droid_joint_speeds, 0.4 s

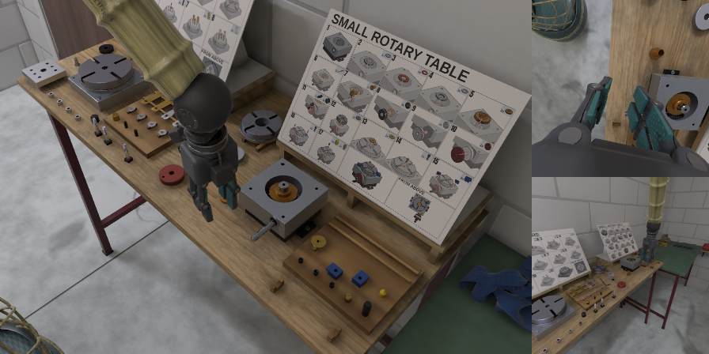R joints 139 -5 -42 120 55 -42 28, 567 -496 992, 5 4 -100, 96 -27 4, 38. Torso joints 655. Base. Camera 181 -946 1650, 53 45 -71, 65 -76 0

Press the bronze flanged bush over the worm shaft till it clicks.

[0.03, 0.02, 0.04, 0.09, 0.35, 0.03, 0.35, 0.66, 0.001, 0.000, 0.000, 0.000]
